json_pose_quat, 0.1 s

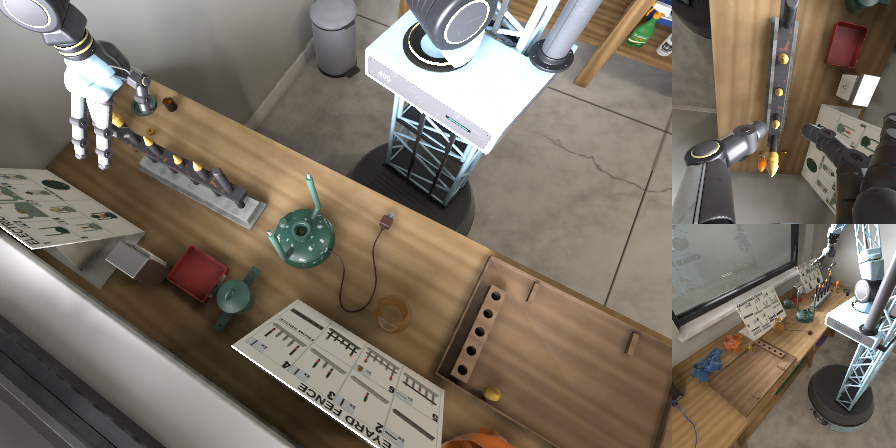R 636 -382 336, 6 2 -100, 95 31 6, 46, tips 0 -36 176, 30 124 157, 0 34 178, -30 125 157. Base. Camera 681 312 974, -22 -28 -93, -68 73 -6
{"arm": {"position": [0.636, -0.382, 0.336], "rotation": [0.019, 0.588, 0.808, 0.024], "gripper": 0.046, "thumb": [0.000, -0.036, 0.176], "index": [0.030, 0.124, 0.157], "middle": [0.000, 0.034, 0.178], "ring": [-0.030, 0.125, 0.157]}, "base": [0.000, 0.000, 0.000]}

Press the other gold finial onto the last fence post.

{"arm": {"position": [0.625, -0.336, 0.336], "rotation": [0.014, 0.561, 0.827, 0.025]}}
